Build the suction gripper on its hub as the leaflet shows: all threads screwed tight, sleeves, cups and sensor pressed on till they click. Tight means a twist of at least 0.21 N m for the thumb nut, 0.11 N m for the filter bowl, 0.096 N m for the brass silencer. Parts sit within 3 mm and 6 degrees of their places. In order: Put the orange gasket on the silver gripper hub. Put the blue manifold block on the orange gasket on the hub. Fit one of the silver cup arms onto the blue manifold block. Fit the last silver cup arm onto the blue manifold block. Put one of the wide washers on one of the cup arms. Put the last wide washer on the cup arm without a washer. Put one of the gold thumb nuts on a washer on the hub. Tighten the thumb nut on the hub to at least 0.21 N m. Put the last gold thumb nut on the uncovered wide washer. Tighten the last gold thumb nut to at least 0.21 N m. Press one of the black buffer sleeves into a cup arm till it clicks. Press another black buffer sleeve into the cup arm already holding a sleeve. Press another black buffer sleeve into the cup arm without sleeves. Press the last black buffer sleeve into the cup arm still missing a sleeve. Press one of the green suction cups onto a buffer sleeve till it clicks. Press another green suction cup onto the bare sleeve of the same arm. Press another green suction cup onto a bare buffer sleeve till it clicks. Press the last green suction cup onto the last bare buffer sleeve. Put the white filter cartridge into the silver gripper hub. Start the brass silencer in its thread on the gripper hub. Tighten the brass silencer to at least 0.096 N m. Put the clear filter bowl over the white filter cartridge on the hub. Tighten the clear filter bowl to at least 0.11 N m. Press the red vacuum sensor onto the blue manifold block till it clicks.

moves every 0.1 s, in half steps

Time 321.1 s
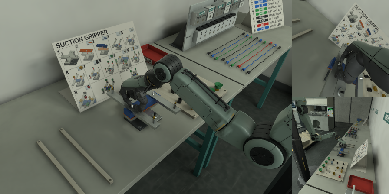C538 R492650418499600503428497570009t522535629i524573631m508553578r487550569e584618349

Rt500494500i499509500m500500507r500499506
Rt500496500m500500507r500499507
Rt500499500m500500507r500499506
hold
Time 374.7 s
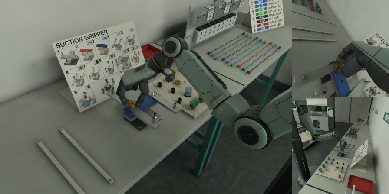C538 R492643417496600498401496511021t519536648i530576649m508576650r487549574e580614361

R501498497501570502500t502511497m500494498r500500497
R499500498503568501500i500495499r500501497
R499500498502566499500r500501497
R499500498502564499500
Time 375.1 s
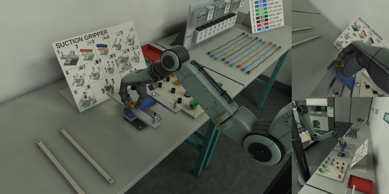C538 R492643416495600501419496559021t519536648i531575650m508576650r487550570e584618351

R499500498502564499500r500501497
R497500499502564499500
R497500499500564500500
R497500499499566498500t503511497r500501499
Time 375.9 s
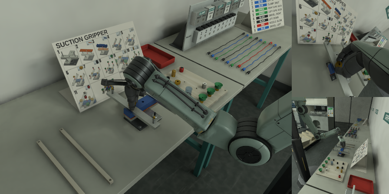C538 R492643416497600505504495600020t519536648i531575650m508575650r487551567e571614348

R496498500499576498500t502507499i499497499m500497499
R496498500498558496500t500501500i500499500m500499500
R498498501498536496500t500499500i500501500m500501500
R500498500499518498500
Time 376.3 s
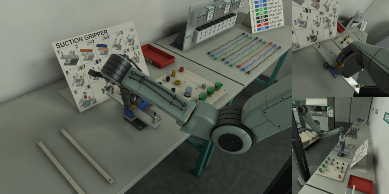C538 R491643416500600505547495588022t518534649i531575650m508576650r487551567e559607352

Rt501499500i500502500m500501500
Ri500502500m500501500
Rt501496500i500505500m500504500
Rt500497500i500504500
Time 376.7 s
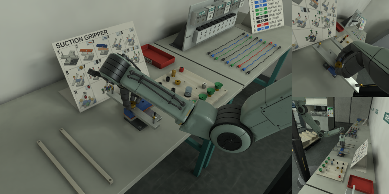C538 R492643416500600505549495587026t519533649i531578650m508578650r487551567e558607352

Rm500503500r500499503
R500500500500486500500i500502500r500499506
R500502500500452500500t501500500i499501500m500501500r500499506
R504502498500426500500r500499507
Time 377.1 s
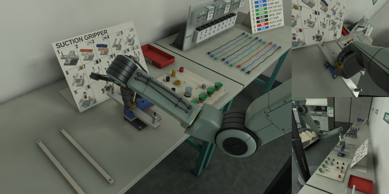C538 R491643416500600505534496594032t519531649i531582650m508581650r487550573e562609351

R505500497500420500500r500499506
R504498500500422500500r500498505
R501500502501426502500r500499503
R500502500501428502500
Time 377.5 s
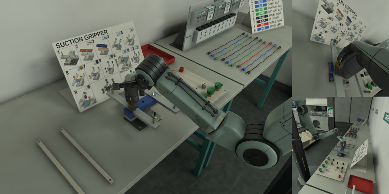C538 R492643416498600504475496597032t520531649i531582650m508582650r487548579e576616348

R500500500501430502500
R503498501499432503500
R503500501498434501500
R501500502498434501500
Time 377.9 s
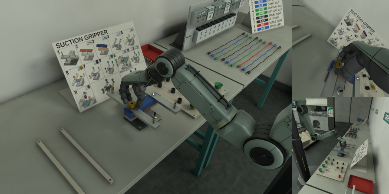C538 R492643416496600502430496572032t520531649i531582650m508582650r487548580e583618349

R501500502499434503500
R501500502499432503500
R501500502498432501500
R501500502498432501500
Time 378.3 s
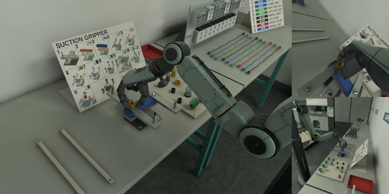C538 R492643416495600500404495528032t520531649i531582650m508582650r487548580e583616356

R499500503498428501500
R498500501497424499500
R498498501497420499500t500503500i500497500m500496500
R499498503498416501500t500505500i500494500m500495500
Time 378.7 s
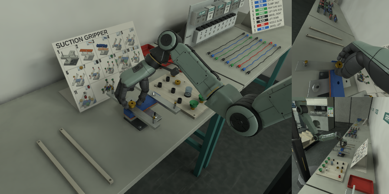C538 R492643416496600497404496472031t520531649i531581650m508581650r487548580e576610368

R499498503498420501500i500496500m500495500
R500498500499438498500t500504500i500495500m500495500
R500498500499466498500t500499500i500495500m500495500
R502498499499518498500t500503499i500498499m500499499
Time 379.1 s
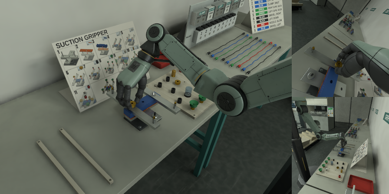C538 R491643417498600496425496434023t520533649i531576650m508575651r487548580e567601379

R502500499500564500500t500508498i499497499m500498498r500500497
R504500498500582500500t501513497i499496499m500497498r500500496
R503498496500584500500i499496499m500496498
R501500497501582502500i499494498m500494498r500500497
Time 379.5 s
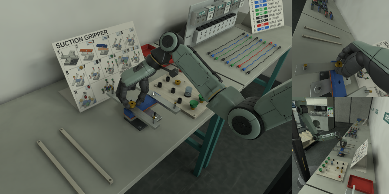C538 R492643417497600497402496481022t519536648i531577650m508577650r487549576e577611367

R498500496501576502500m500493498r500500497
R500498496501572502500t503511497r500500497
R499498498501570502500r500500497
R499500498500568500500r500501497
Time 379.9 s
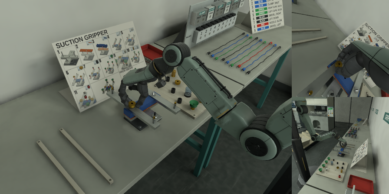C538 R492644417495600499409496542021t519535648i531576650m508576650r487549572e583617355

R498500496502566499500
R498498496502566499500r500501497
R498498496502568499500
R496500497502566499500
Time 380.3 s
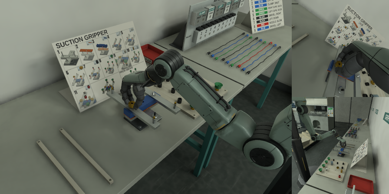C538 R492644416496600502436496577021t520535648i531576650m508576650r487550569e583618348

R496498497502566499500r500502499
R497498499500570500500
R497500499500572500500
R497498499502574499500
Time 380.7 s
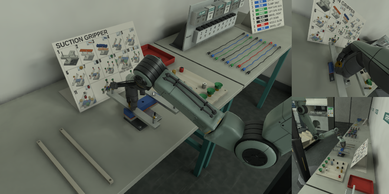C538 R492644416497600504490496599021t520535648i531576650m508575650r487552568e576616348

R496498500502580499500
R496500500501582497500t502509498i499496499m500496498r500500499
R496498500501568497500t501504499i500499499m500498499r500500499
R496498500500546500500t501500500i500501500m500501500r500500501
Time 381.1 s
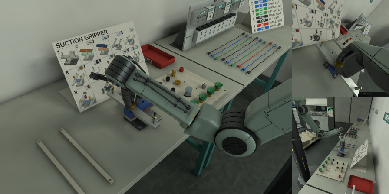C538 R492644416500600505542495591022t519535648i531576649m508576650r487552567e561609351

R498498501500526500500t500499500r500500501
Ri500501500
Rt500499500i500502500m500501500
Rt500498500i500503500m500503500
Rt500496500i500503500m500504500
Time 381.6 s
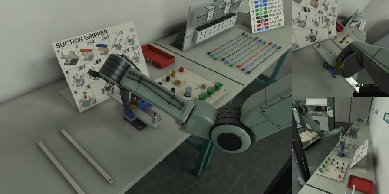C538 R492643416500600505549495587026t519533649i531578649m508578650r487552568e558607352

Rt500497500
R500500500500486500500t500499500i500502500m500503500r500498505
R500500500500454500500r500499506
R502500499500426500500r500499506
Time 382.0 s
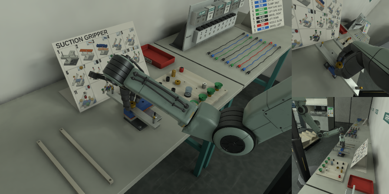C538 R491644416500600505534495594032t519530649i531581649m508582650r487550572e562609351

R504500500500420500500r500499506
R504500500500422500500r500498505
R502500499501424502500
R502500499499428503500r500499502
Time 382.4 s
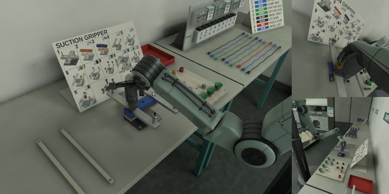C538 R492643416498600504475495597032t519530649i531581649m508583650r487548579e576616348

R503500501499432503500r500500501
R501500502499432503500
R501500502501432502500
R501500502501434502500
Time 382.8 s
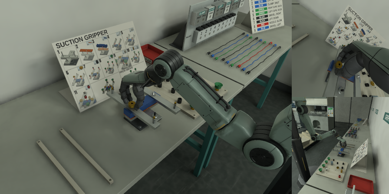C538 R492643416496600502430495571032t519530649i531581649m508583650r487548580e583618349

R500500500498434501500
R500500500498434501500
R501500502498432501500
R501500502498430501500
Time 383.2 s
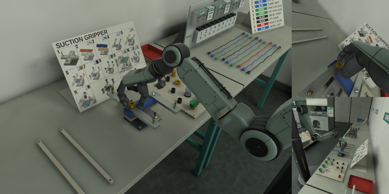C538 R492644416496600500404496528032t519530649i531581649m508583650r487548580e583616355

R499498503498426501500
R499500503498424501500
R499500503497420499500t500503500i500498500m500496499
R499498503497418499500t500507500i500495500m500494499
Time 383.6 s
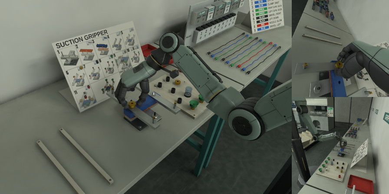C538 R492644417496600498404496471031t519531649i531581649m508582650r487548580e576610368

R498496501497420499500t500504500i500491500m500495500
R500498500498436501500t500501500i500497500m500496500
R500498500498466501500t500498500i500502500m500496500
R502498499499520498500t500501500i500499500m499500500
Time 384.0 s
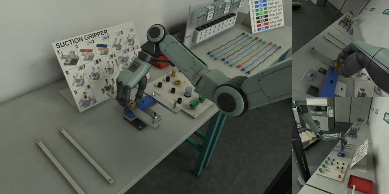C538 R492644417497600496427495432024t519534649i531578650m508576650r487548580e567601379

R504498498499564498500t500506499i499496499m500499499r500500499
R504500498500582500500t501510498i499493499m500498499r500500496
R503500496500584500500t502511497i499493498m500495498
R501500497500582500500r500500496
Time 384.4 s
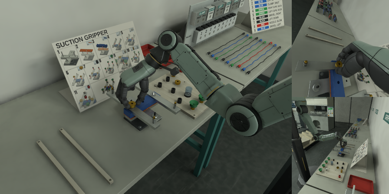C538 R492644417496600497402496480022t518536648i531576650m508576650r487548576e577611367

R499500498501576502500t503510497i499493498m500494498r500500497
R500500496501572502500r500500497
R500498496503572501500r500500497
R498498496502570499500t502511498r500501497
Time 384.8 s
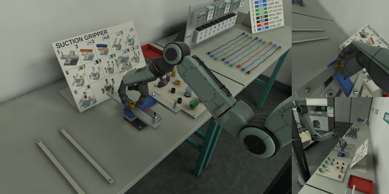C538 R492644417495600499405496530021t519535648i531576650m508575649r487548573e583617354

R498500496500566500500
R499500498501566502500r500501497
R499498498502566499500
R498500496502566499500
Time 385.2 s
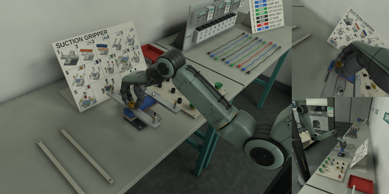C538 R492644416495600502436496577021t519535649i531576650m508575649r487550569e583618349

R496500497502568499500r500502498
R497500499502570499500
R497500499502572499500
R497498499500574500500
